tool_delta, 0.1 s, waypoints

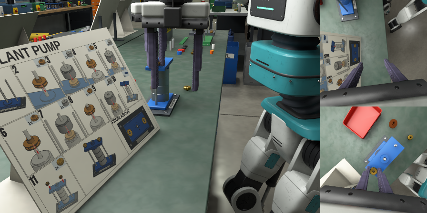R -14 208 916, 0 100 0, 95 0 33, 26. L 31 195 652, 0 100 0, 98 0 -22, 76. Base. Camera 363, 0 36 93, 100 0 0

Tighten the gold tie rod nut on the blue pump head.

R500500499500500500514 L500499499500500500500 B500500500
